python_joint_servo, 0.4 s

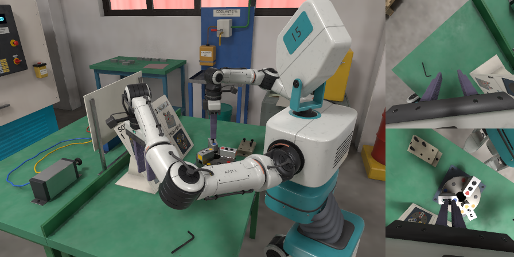R joints 109 5 -85 79 108 -100 -146, 430 32 158, 0 0 -100, -67 74 0, 11. L joints 136 74 -107 97 106 -115 -75, 380 440 198, 0 0 -100, 99 -16 0, 50. Torso joints 280. Base. Camera -234 885 697, 61 -67 -42, -74 -67 -2
right.servo_j([1.909, 0.093, -1.484, 1.381, 1.886, -1.745, -2.548])
right.gripper.move(0.011)
left.servo_j([2.374, 1.293, -1.876, 1.688, 1.850, -2.009, -1.306])
left.gripper.move(0.050)
torso.move(0.280)
base.move(0.000, 0.000, 0.000)

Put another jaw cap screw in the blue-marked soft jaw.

right.servo_j([1.891, 0.098, -1.491, 1.399, 1.872, -1.730, -2.541])
right.gripper.move(0.000)
